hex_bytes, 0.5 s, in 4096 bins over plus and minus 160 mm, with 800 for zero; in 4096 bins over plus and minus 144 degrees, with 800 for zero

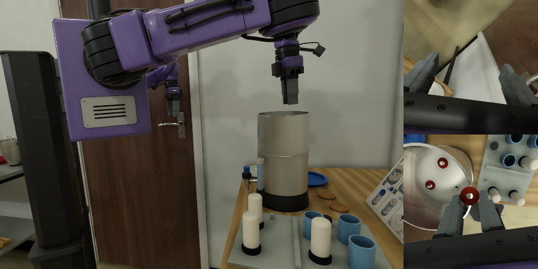R 268 34 708, 7 100 0, 3 0 -100, 27. L -140 86 1110, 0 100 0, -37 0 93, 94. Base. Camera 398, -1 17 98, 100 6 0

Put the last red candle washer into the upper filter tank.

7696FC8067CE7FEAADBAE800800800800800800000800800800
